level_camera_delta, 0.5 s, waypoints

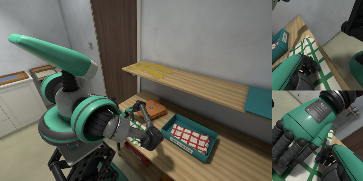R -68 759 803, -1 100 1, -80 -1 61, 54, tips 15 12 124, 21 82 125, 4 82 125, -12 82 122, -28 84 109. L -145 763 732, 0 100 -2, -70 2 72, 55, tips 15 -12 124, 21 -82 125, 4 -82 125, -13 -83 122, -28 -85 109. Base. Camera 786, -1 51 86, 100 1 0

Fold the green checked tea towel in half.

R500517500500500501501t500500500i500500500r500500500l500500500 L500516500500500500499i500501500m500500500r500500500l500501500 B500500500
